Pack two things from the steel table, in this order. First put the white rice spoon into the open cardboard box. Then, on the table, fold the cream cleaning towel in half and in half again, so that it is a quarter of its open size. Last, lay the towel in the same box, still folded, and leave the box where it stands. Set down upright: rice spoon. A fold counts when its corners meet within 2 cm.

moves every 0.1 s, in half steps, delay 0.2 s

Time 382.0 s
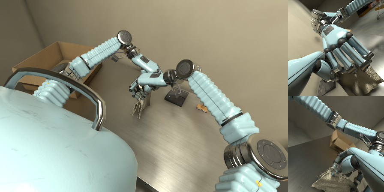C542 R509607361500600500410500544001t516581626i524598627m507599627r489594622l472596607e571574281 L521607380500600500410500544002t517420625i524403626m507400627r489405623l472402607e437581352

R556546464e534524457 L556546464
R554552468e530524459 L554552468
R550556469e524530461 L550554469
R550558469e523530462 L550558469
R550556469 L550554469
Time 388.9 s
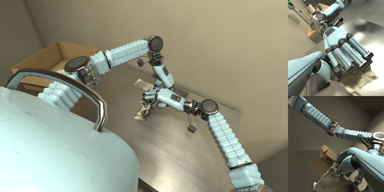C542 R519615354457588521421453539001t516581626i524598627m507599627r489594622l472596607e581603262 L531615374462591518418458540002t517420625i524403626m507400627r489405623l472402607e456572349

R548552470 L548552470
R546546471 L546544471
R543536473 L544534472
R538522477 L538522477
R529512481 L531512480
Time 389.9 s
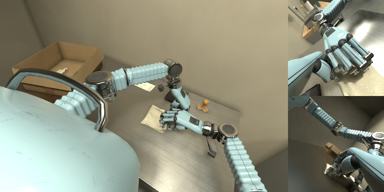C542 R540633342457588520421453539001t516581626i524598627m507599627r489594622l472596607e584611249 L551632361462591518418458540002t517420625i524403626m507400627r489405623l472402607e472581344

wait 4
Ri500496499 Li500502500
Rt500500499i500501500m499501500r500505500l500505500 Lt500501501i500498500m500498500r500495500l500495500
Rt500492501i500508500m500507500r500512500l500511500 Lt499508503i501491501m500493501r500488500l500489500
Rt500489501i500511500m500510500r500512500l500512501 Lt500508502i500488501m500491501r500488500l500486500
Rt500488500i500510500m500509500r500511500l500512500 Lt500505500r500490500
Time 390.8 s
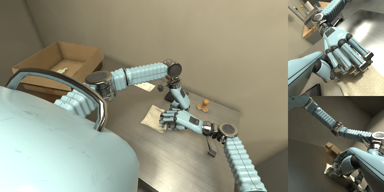C542 R539633342457588520421453539003t516581626i525599627m506601627r489597623l472599607e584611249 L551632362462591518418458540005t517421625i524401627m507398627r489401623l472399607e471581344

Rt499490501i500505500r500507500 Lt500504500
Rt500497501m500501500l500504499 Lt500505501
Rt500497501 Lt500503501
Rt501502500
Rt500498498 Lt500500499
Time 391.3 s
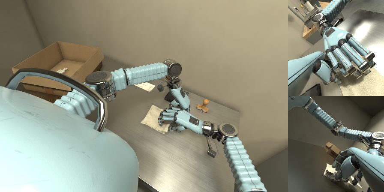C542 R539633342457588520421453539027t516567628i525610627m507610627r489611623l472613607e584611249 L551632362462591518418458540024t516431627i524390628m507390628r489389623l472387607e471581344

Rt500503498 Lt500500498
Rt500502499
R501494497t500498500i500504500m500504500r500504500l500504500 L502494499t500507500i500493500m500492500r500493500l500493500
R508476492t500497500e509482492 L508476494
R516460486e515472485 L513460490t500506501i500493500m500493500r500494500l500493499
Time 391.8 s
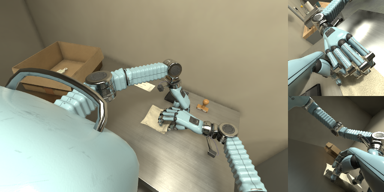C542 R539633342457588520421453539027t516567627i525611627m507610627r489611623l472614606e584611249 L551632362462591518418458540027t516433626i524390628m507390628r489389623l472386607e471581344

R521452478500502496500 L515454489499502498500t500505501i500495500m500495500r500495500l500495499
R530452469497504493500 L511460491497502493500t500503500
R543456455492508486500 L504470494494502485500
R553460442489512479500 L495482498491500480500
R560462437488514477500e525430428 L489490500489502479500e452516521
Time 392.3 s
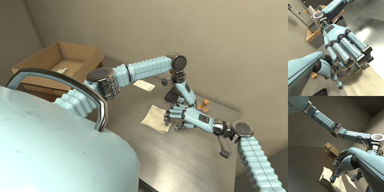C542 R546622336462590520420457542034t516564627i525614627m507614627r488615622l472617606e588604244 L555622359466593517417462541045t516442628i524380628m507380628r488379623l472376606e474576342

R560462439486514478500 L485496496488502477500
R564462446483514477500 L478508485488504477500
R563462455481514478500 L468518477488504477500
R561464460481514478500 L462524473489504479500
R555468465485514480500 L464526472488504481500
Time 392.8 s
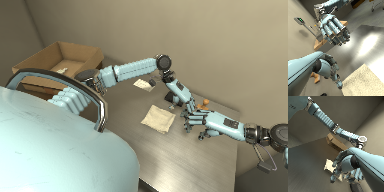C542 R564612320485598511420481557034t516564627i525614627m507614627r488615622l472617606e594586226 L552622357487599508413485546045t516441627i524380628m507379628r488379623l472376606e460582348

R543476474489510485500 L473520477490502487500
R530484483491506489500 L483514486494502492500
R514492492 L490508493
hold
hold
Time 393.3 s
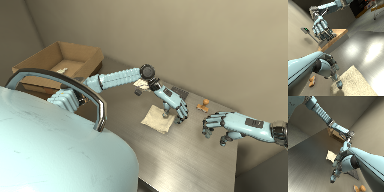C542 R576605312500600500425500566034t516564627i525614627m507614627r488615622l472617606e594576220 L545628351500600501413500549045t516441627i524380628m507379628r488379623l472376606e445594350

hold
L498512496499498498500
L494530492498496495500
L492536492
L495524498
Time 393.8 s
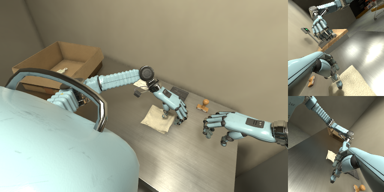C542 R577605312500600500425500566034t516564627i525614627m507614627r488615622l472617606e594575220 L545630350501600500412501548045t516441627i524380628m507379628r488379623l472376606e444595350

hold
L500498500
L499498498
L499502498
L500504500
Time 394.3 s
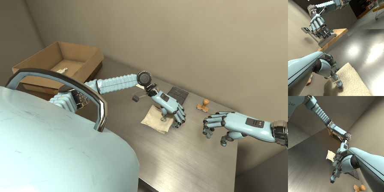C542 R576605312500600500425500566034t516564627i525614627m507614627r488615622l472617606e594575220 L544634350503600499412503547045t516441627i524380628m507379628r488379623l472376606e441599350

L500504500
hold
L499502498t500499500i500502500m500503500r500502500l500502500
L498504501t500498500i500501500m500501500
L496504502t500499500m500501500r500501500
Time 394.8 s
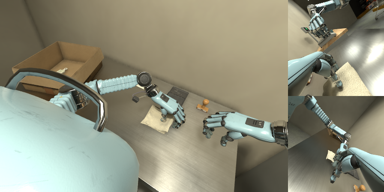C542 R576605312500600500425500566034t516564627i525614627m507614627r488615622l472617606e594575220 L544635350503600499412503547045t516441627i524380628m507379628r488379623l472376606e441599350

L495502502t500499500i500501500m500501500r500503500l500503500
L495500502r500501500l500502500
L495500502t500496500i500505500m500505500r500505500l500504500
L495500502t500496499m500505499r500505500l500505500
L495500502t500496499i500505499m500505499r500505500
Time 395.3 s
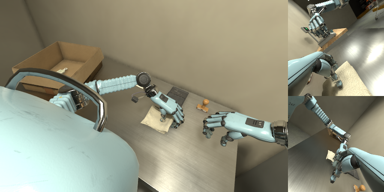C542 R576605312500600500425500566034t516564627i525614627m507614627r488615622l472617606e594575220 L543635350503600499412503547041t516440627i524382628m507382628r489382623l472380606e441600349

L495498502t500496499i500505500m500505500r500505500l500505500
L495498502t500495501i500505500m500505501
L495500502t500498500i500501500m499500500r500505500l500505500
L494500501i500501500m500501500r500501500l500502500
L494500501t500497501i500505500m500505500r500505500l500504500
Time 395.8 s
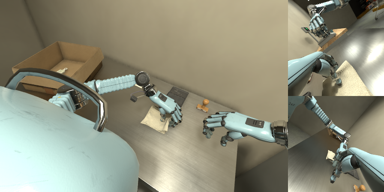C542 R576605312500600500425500566034t516564627i525614627m507614627r488615622l472617606e594575220 L542635351503600499412503547025t516432627i524390627m507390628r489391623l472388606e440600350

L495500502t500494500i500505500m500505500
L496500502t500495499i500505500m500505500r500505500l501505500
L496502502i500504500m500504500
L495504502i500505500m500505500r500504500l500504500
L495504502t500500499m500504500
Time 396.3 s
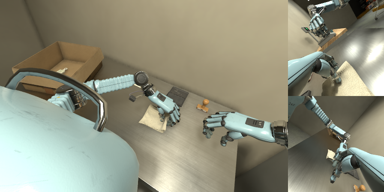C542 R576605312500600500425500566034t516564627i525614627m507614627r488615622l472617606e594575220 L541636352503600499412503547015t516427627i524396628m507395627r489396623l472394606e439600350

L496504502t500499500i500505500m500505500r500505500l500504500
L497504499t500495500i500504500m500505500r500506500l500505500
L497504499i500504500m500505500r500506500l500505500
R500500500 Lt500497500i500505500m500505500r500506500l500505500
L500506500m500506500r500506500l500505500
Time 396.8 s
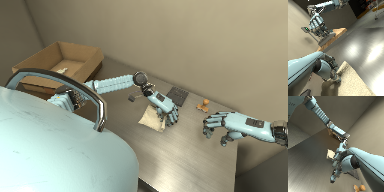C542 R576605312500600500425500566034t516564627i525614627m507614627r488615622l472617606e594575220 L540636352503600499412503547005t516424627i525402628m507402628r489403623l472400606e438601349

Li500505499m500506499l500505500
Lt500495498i500502499m500501499
L498508501t500491497i499503498m499502498
Lt501488496i499505498m499503498
Lt501488496i498507498
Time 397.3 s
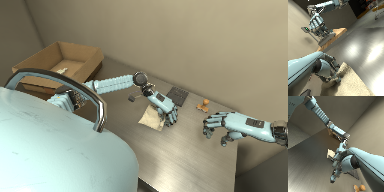C542 R577605312500600500425500566034t516564627i525614627m507614627r488615622l472617606e594576220 L540636352503600499412503547001t516423627i525405628m507406628r489410623l472407606e438601349

hold
hold
Li499507498
hold
hold
L496484502501500502500
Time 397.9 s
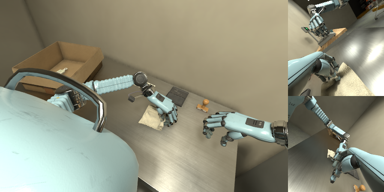C542 R577605312500600500425500566034t516564627i525614627m507614627r488615622l472617606e594576220 L540637352503600499412503547000t516420626i525404628m506405628r489410623l472407606e438601349

L493468503501500506500
L492458506501500508500
L492456506503500507500
L492456506502500505500
L493464503502500505500
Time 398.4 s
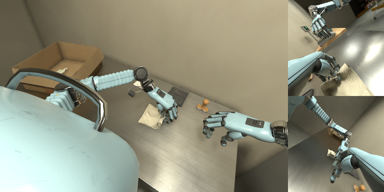C542 R577605312500600500425500566034t516564627i525614627m507614627r488615622l472617606e594576220 L538630353498600500412498547000t516420626i525405628m506405628r489410623l472407606e438597350

L496478502
hold
hold
hold
L489480505501500502500
L477460512502500504500
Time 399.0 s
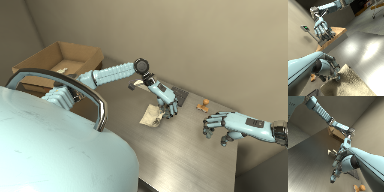C542 R577605312500600500425500566034t516564627i525614627m507614627r488615622l472617606e594576220 L537624354495600502412495547000t516420626i525405628m506405628r489410623l472407606e439592351

L470448517502500504500
L469444518502498505500
L469440518503496507500e486454502
L467438519503494507500
L464438522503490507500
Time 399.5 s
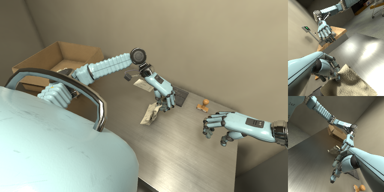C542 R577605312500600500425500566034t516564627i525614627m507614627r488615622l472617606e594576220 L531614357492600503412492546000t516420626i525405628m506405628r489410623l472407606e437586352

L464442522503486507500
L470450517503488507500
L479462511502492505500
L490480507502496504500
hold
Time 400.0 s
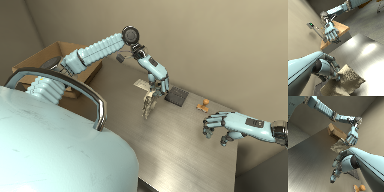C542 R576605312500600500425500566034t516564627i525614627m507614627r488615622l472617606e594575220 L522598363485599505409485538000t516420626i525405628m506405628r489410623l472407606e433574352

L498500501
hold
hold
hold
hold
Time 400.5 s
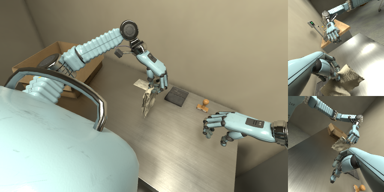C542 R577605312500600500425500566034t516564627i525614627m507614627r488615622l472617606e594575220 L520595364484599506408483536000t516420626i525405628m506405628r489410623l472407606e432573352

hold
hold
hold
hold
hold
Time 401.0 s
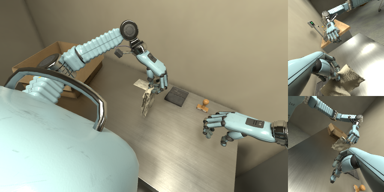C542 R577605312500600500425500566034t516564627i525614627m507614627r488615622l472617606e594575220 L520595364484599506408483536000t516420626i525405628m506405628r489410623l472407606e432573352

hold
hold
hold
hold
hold
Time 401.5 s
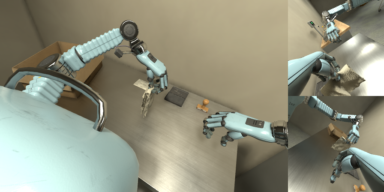C542 R577605312500600500425500566034t516564627i525614627m507614627r488615622l472617606e594575220 L520595364484599506408483536000t516420626i525405628m506405628r489410623l472407606e432573352

hold
hold
L477488508500490500500
L454474516500480500500
L431462522499472498500
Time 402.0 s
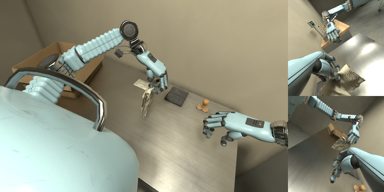C542 R577606312500600500425500566034t516564627i525614627m507614627r488615622l472617606e594575220 L520595364484598505408483535000t516420626i525405628m506405628r489410623l472407606e430572352

L420456526499468498500e420472483
L415452531499466498500
L415452531500464500500
L415452531500464500500
L415452531500464500500
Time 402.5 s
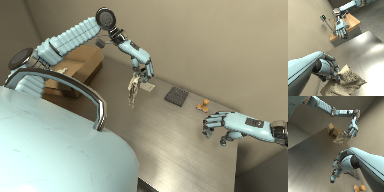C542 R576606312500600500424500566034t516564627i525614627m507614627r488615622l472617606e594576220 L502585371484599501402484510000t516419626i525405628m506405628r489410623l472407606e414567348

L413452530500464500500
L413454530500466500500
L414458529500466500500
L415464531500464500500
L415470531500464500500
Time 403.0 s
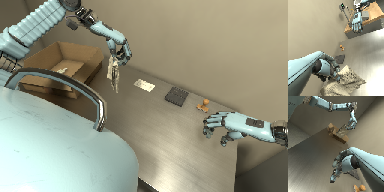C542 R577605312500600500425500566034t516564627i525614627m507614627r488615622l472617606e594576220 L479572379486599496404485477000t516419625i525405628m506405628r489410623l472407606e397561339

L414478529500464500500
L413486530502464499500
L413492530502466499500
L414496529500466500500
L415500531501464502500
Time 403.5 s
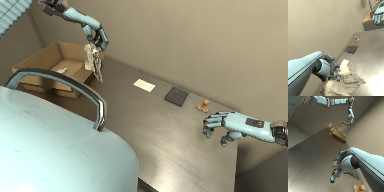C542 R577605312500600500425500566034t516564627i525614627m507614627r488615622l472617606e594576220 L455565387489599492417486445000t516419625i525405628m506405628r489410623l472407606e385557329

L415500531503464501500
L414500529502464499500
L414500527502464499500
L414500529501464502500
L414498529501464502500
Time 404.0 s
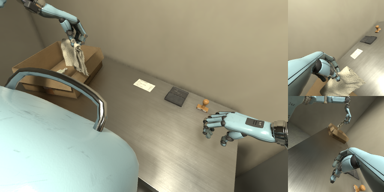C542 R577605312500600500425500566034t516564627i525614627m507614627r488615622l472617606e594576220 L432565395493599489440487421000t516419625i525405628m506405628r489410623l472407606e377553318

L414500529503464501500
L416500528503466501500
L422498526503468501500
L439500520501474502500
L458500514501482502500
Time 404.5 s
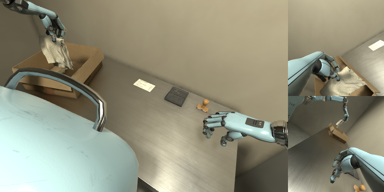C542 R576605312500600500425500566034t516564627i525614627m507614627r488615622l472617606e594576220 L408565403497599489470488405000t516419625i525405628m506405628r489410623l472407606e374551312

L479500507
hold
hold
hold
L502498499500498500500
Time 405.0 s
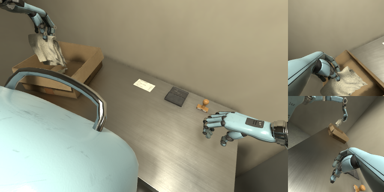C542 R576605312500600500425500566034t516564627i525614627m507614627r488615622l472617606e594576220 L398565407498599489483489402000t516419625i525405628m506405628r489410623l472407606e374551312

hold
hold
L500500500
hold
hold
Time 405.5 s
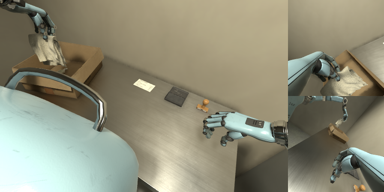C542 R577605312500600500425500566034t516564627i525614627m507614627r488615622l472617606e594576220 L399565407498599489484489402000t516419625i525405628m506405628r489410623l472407606e374551312

hold
hold
hold
hold
hold
